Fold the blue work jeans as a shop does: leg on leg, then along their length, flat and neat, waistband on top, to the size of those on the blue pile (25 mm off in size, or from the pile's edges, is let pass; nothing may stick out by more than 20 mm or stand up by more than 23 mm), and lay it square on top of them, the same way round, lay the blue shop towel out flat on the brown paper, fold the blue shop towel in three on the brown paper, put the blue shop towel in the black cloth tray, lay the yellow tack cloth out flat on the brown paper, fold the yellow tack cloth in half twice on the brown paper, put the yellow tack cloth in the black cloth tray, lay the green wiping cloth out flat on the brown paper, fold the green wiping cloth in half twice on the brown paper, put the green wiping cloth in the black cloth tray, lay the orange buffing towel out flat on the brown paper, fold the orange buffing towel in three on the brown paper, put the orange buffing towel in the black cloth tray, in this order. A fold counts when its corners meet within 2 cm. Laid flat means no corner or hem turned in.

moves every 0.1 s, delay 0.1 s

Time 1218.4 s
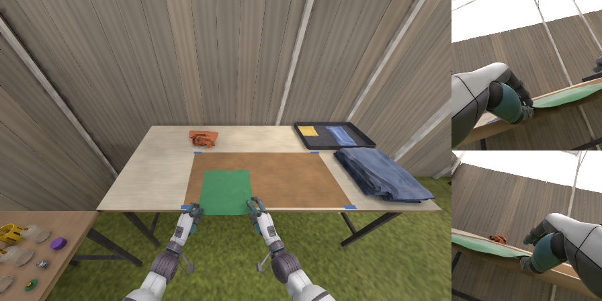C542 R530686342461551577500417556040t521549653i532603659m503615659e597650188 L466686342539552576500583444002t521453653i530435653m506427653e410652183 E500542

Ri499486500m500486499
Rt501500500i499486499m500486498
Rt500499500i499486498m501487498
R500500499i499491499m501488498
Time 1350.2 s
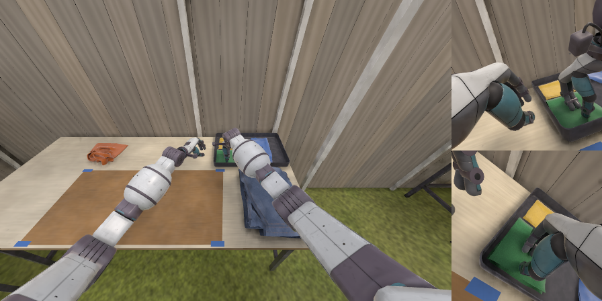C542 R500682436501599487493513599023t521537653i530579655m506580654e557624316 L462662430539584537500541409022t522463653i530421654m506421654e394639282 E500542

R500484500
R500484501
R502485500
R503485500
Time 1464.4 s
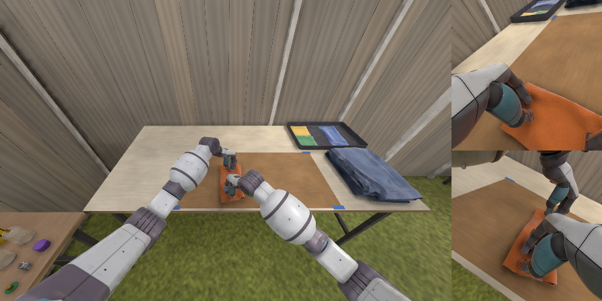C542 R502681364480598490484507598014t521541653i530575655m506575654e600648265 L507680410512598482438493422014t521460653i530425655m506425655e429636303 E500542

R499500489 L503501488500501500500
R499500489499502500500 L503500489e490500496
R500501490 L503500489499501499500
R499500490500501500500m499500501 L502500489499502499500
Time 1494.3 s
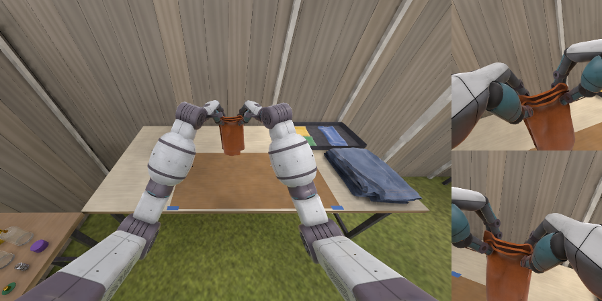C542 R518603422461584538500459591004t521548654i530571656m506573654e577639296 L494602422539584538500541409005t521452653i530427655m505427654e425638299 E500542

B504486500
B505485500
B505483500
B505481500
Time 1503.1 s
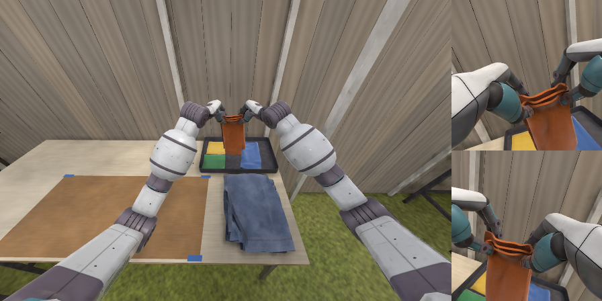C542 R520605429461584538500459591004t521548654i530571656m506573654e607619302 L496605429539584538500541409005t521452653i530427655m505427654e423634303 E500542

R506505516 L505505517501500500500e503493508
R505506517 L505506518e495490510
R505505518501500500500 L504506518501500500500e490487511
R506506517 L504506518
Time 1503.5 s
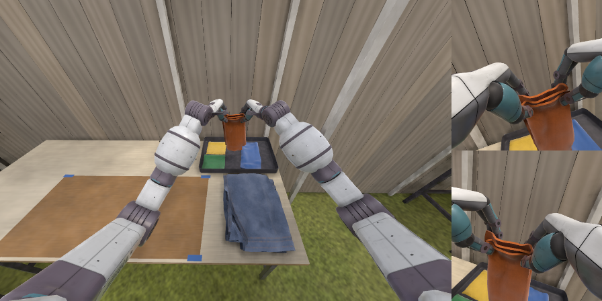C542 R522607437461583539501458591004t521548654i530571656m506573654e605618304 L499607437539584539500542409005t521452653i530427655m505427654e423631308 E500542

R506505517 L505506518501501500500
R507505516501501500500 L506506517
R506505516 L506506517501500500500e505493507
R505505517501500500500 L505506518e499489510
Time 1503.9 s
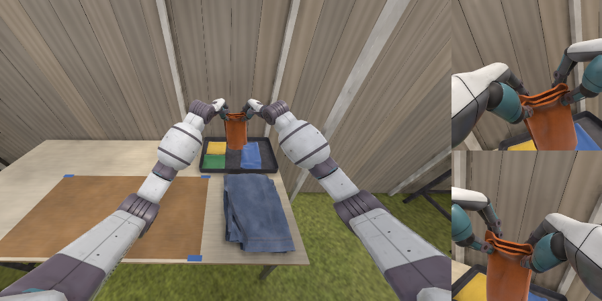C542 R524610444461583540501457590004t521548654i530571656m506573654e603616307 L501610445539583539499543410005t521452653i530427655m505427654e424627312 E500542

R503506517502500500500 L502506518e493486511
R501508517 L500509517501500500500
R500509517 L500509517502500499500
R501507517 L500509517
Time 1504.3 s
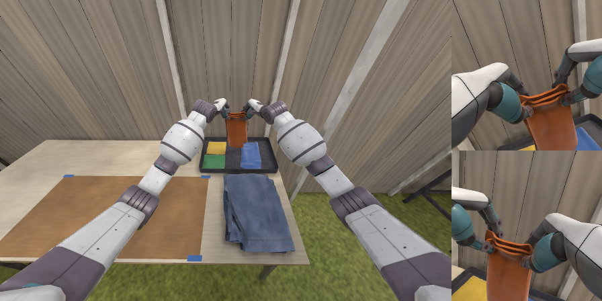C542 R526613451461583541501456590004t521548654i530571656m506573654e601615310 L502613453539583540499544410005t521452653i530427655m505427654e424621316 E500542

R501509517501500500500 L500509517501500500500
R501508517 L500509517
R500509517502501500500 L499510517501499500500
R500509517e492494508 L499509517e505492507
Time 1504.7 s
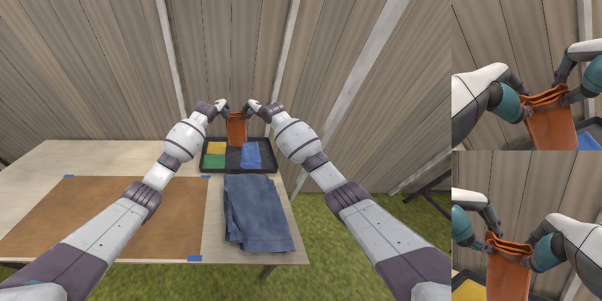C542 R526617459461582541501455589004t521548654i530571656m506573654e596613313 L503616460540582541499545411005t521452653i530427655m505427654e427619319 E500542

R500510517 L499509517501500500500
R501507517501500500500 L499507518502500500500
R501509517501500500500 L500510517
R501509518 L500509517
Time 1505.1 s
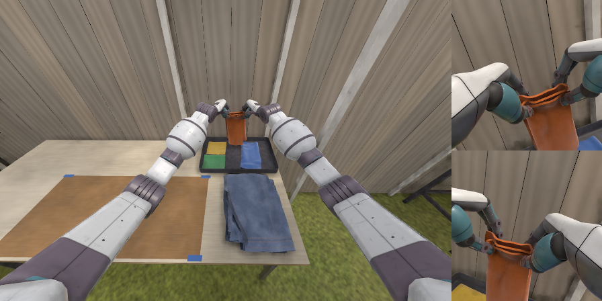C542 R526621467461582543501454589004t521548654i530571656m506573654e593610317 L502620468540582542499546411005t521452653i530427655m505427654e430615322 E500542

R501506519502500500500 L500506518501500500500
R501505518 L500506518502500500500
R501506518 L500506518
R501504517501501500500 L500506517
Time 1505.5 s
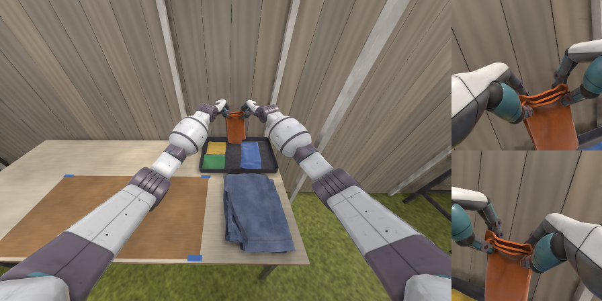C542 R526624475461581544501453588004t521548654i530571656m506573654e587607322 L503624476540581543499548412005t521452653i530427655m505427654e434610326 E500542

R500502511 L499502511
R500501503
hold
R501499499 L500499499
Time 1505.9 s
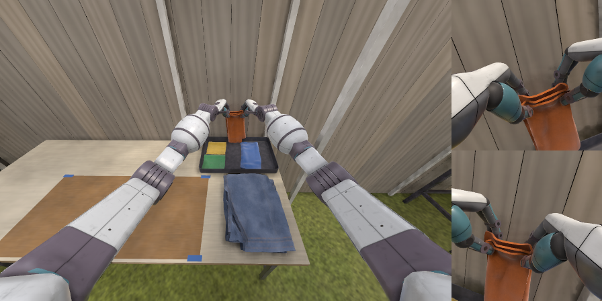C542 R526626480461581545502452588004t521548654i530571656m506573654e584604324 L503625481540581543499548412005t521452653i530427655m505427654e437606329 E500542

hold
hold
hold
hold
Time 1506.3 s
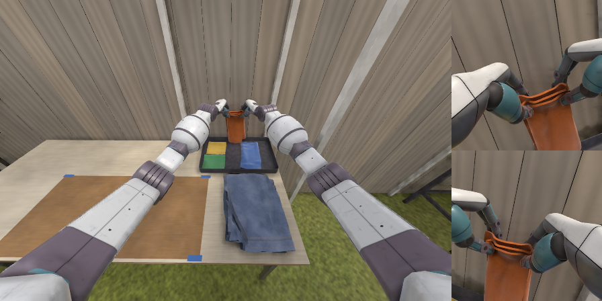C542 R526625480461581545502452588004t521548654i530571656m506573654e584604325 L503625481540581544499548412005t521452653i530427655m505427654e437606329 E500542

hold
hold
hold
hold
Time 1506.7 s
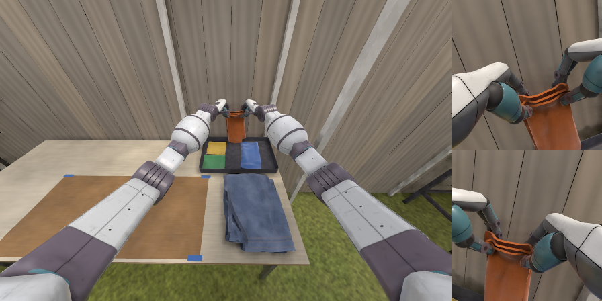C542 R526625480461581545502452588004t521548654i530571656m506573654e584604325 L503625481540581544499548412005t521452653i530427655m505427654e437606329 E500542

hold
hold
hold
R500504495 L500504495
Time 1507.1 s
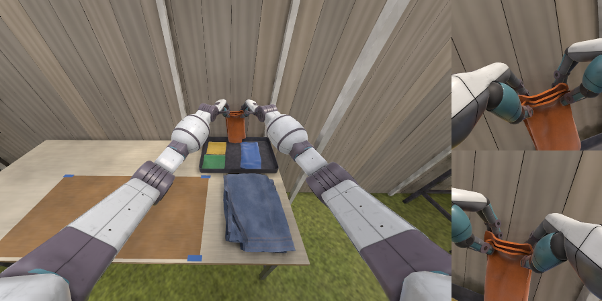C542 R526625480461581545502452588004t521548654i530571656m506573654e584604325 L503625481540581544499548412005t521452653i530427655m505427654e437606329 E500542

R500509490 L499509491
R500511487 L499511488
R500506487 L500506487
R501505487499499500500 L500504487500500500500
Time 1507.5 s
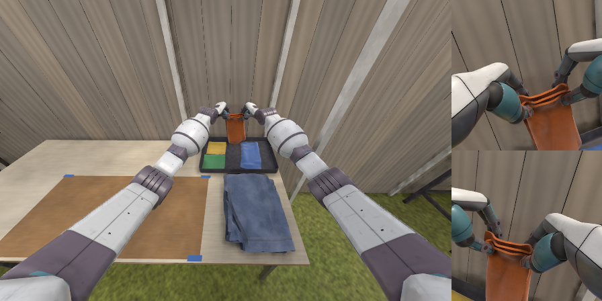C542 R526629476462581545502452588004t521548654i530571656m506573654e585608322 L503628477540581543499548412005t521452653i530427655m505427654e435610326 E500542

R500506486 L500506487499500500500
R500507486499500500500 L500507487
R501507487 L500507486499500500500
R500506487499500500500 L500507486499500500500
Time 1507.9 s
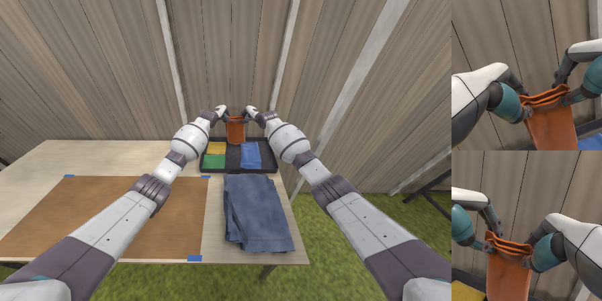C542 R526631471461581544501453588004t521548654i530571656m506573654e588612317 L503631472540581543499547412005t521452653i530427655m505427654e433616322 E500542

R500505487 L500506487499500500500
R500507486499500500500 L500506487499500500500
R500507487 L500507486
R500507487499499500500 L500508486499500500500
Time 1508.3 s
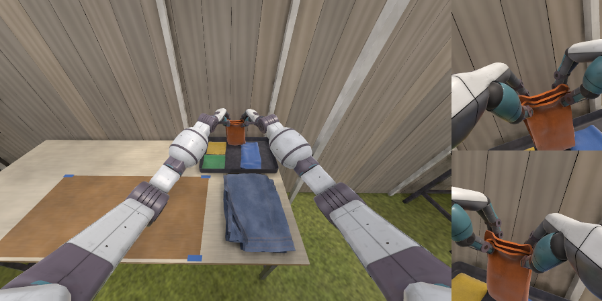C542 R526634465462582543502454589004t521548654i530571656m506573654e591617313 L503634466539582542499546411005t521452653i530427655m505427654e431621318 E500542

R500508487 L500508487e492507492
R500508487498500500500 L500508488499500500500
R500508487 L499508488498500500500
R500508488499500500500 L499510488
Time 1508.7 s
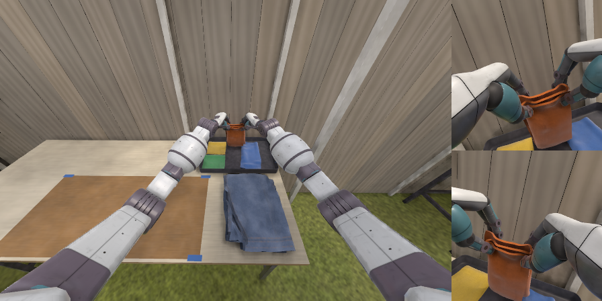C542 R526638459461582542501455589004t521548654i530571656m506573654e593620309 L503637460539582541499545411005t521452653i530427655m505427654e428625314 E500542

R500509488498500500500 L500509488
R500508488 L500508488498500500500
R500507488499500500500e508504493 L500507488
R500506492 L500505493
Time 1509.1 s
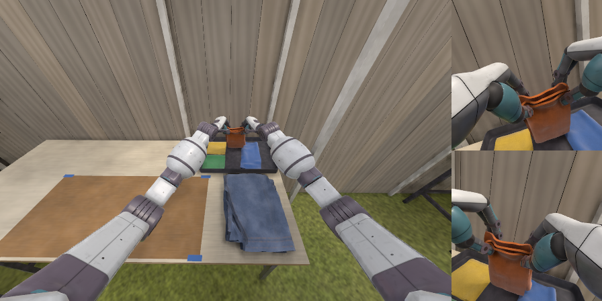C542 R526641454462583540502457590004t521548654i530571656m506573654e595624305 L502641454539583539499543410005t521452653i530427655m505427654e427629310 E500542

hold
hold
hold
hold
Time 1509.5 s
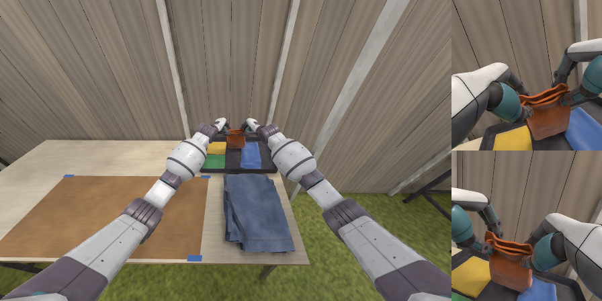C542 R526642452462583540502457590004t521548654i530571656m506573654e596624304 L503642453539583539499543410005t521452653i530427655m505427654e426630309 E500542

hold
R500498499 L499498499
R500498499 L499498499
hold
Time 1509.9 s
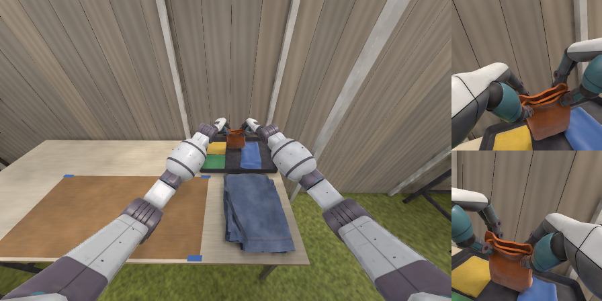C542 R526642451462583540502458591004t521548654i530571656m506573654e596624304 L502642452539583539499542409005t521452653i530427655m505427654e426630308 E500542

hold
hold
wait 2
R500504495499500500500 L500505495
R500508491 L500509491499500500500
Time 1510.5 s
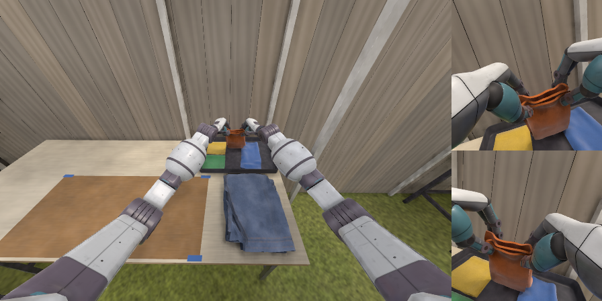C542 R526642451462583540502458591004t521548654i530571656m506573654e597624304 L502642452539583539499542409005t521452653i530427655m505427654e426630308 E500542

R500511489499500500500 L500512489
R500510489 L500508490499500500500
R500510489499499500500 L500509490
R500510490 L500511490499500500500
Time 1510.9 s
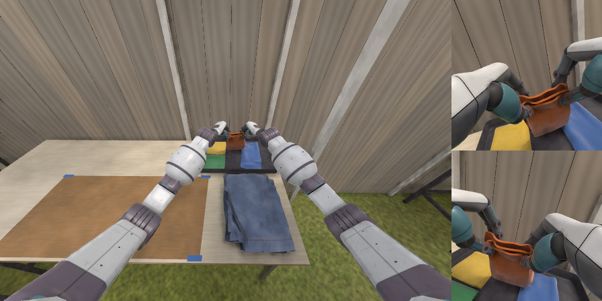C542 R526646447462584539502459591004t521548654i530571656m506573654e598627300 L502646448539584538499541409005t521452653i530427655m505427654e425633305 E500542

R500511490498500500500 L500511489498500500500
R500511490 L499510489
R500510490499500500500 L499511490
R500512490 L500511491499500500500
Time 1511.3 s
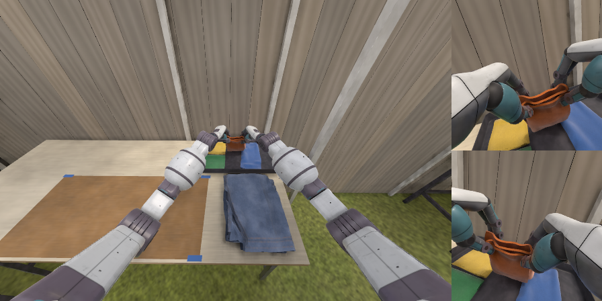C542 R526651442461585537501461592004t521548654i530571656m506573654e599629297 L502651443539585536499539408005t521452653i530427655m505427654e424637301 E500542

R501512491499500500500 L500511491
R501511492499500500500 L500512491499500500500
R500512492498500500500 L500512492
R499512492 L499512492498500500500
